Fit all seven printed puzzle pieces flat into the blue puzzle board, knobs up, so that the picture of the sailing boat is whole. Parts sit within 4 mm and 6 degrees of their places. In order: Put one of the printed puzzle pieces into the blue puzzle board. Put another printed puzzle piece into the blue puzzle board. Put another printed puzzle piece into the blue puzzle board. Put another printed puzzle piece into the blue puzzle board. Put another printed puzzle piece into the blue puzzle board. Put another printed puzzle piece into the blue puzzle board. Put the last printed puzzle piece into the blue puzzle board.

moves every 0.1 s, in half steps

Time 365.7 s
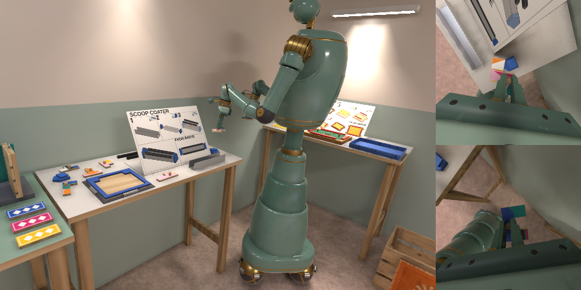C518 R557588671474597495478499597011e636559653 L509591597482598499492500600011e561555542

R495500472500484500500 L513498482499536499500e492492453
R497502473500482500500 L512498483499536499500
R495502474500482500500 L511498482501536499500
R495500474499482499500 L512498481501536499500
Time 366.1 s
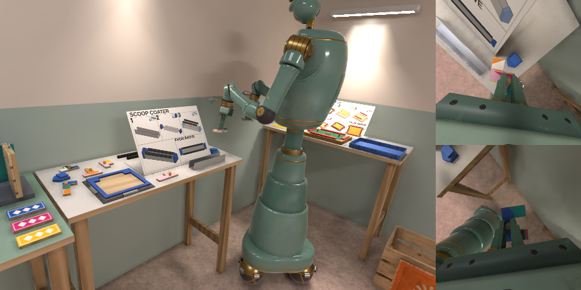C518 R556589665475597492465499594011e636559653 L511590593483598503519500598011e560553533

R497498473499482499500 L512498481500536500500
R497500473500484500500 L509498481500536500500
R497502473500484500500 L509498481500536500500
R497500473500482500500 L508498482500536500500
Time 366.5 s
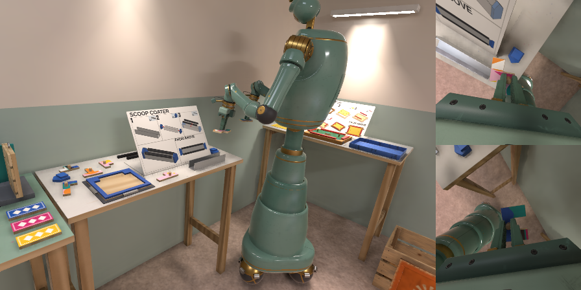C518 R555589659477597489454499589011e635559653 L513590589484598508545500589011e559551524

R495498474500482500500 L506498483500536500500
R497500476500484500500 L506498483500536500500
R497500473499484501500 L505498482500536500500
R497500473499482501500 L505500482500536500500
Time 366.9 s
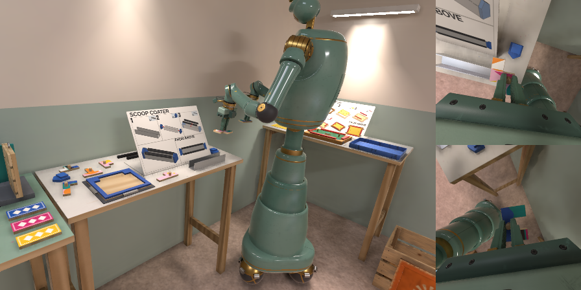C518 R554589653479597486442499582011e634559653 L515590585487598512568500573011e557547517

R495500474500482500500 L503500483500536500500
R495500474500482500500 L502498485501536499500
R497500473500484500500 L499498484501536499500
R497500473500484500500 L499498484500536500500
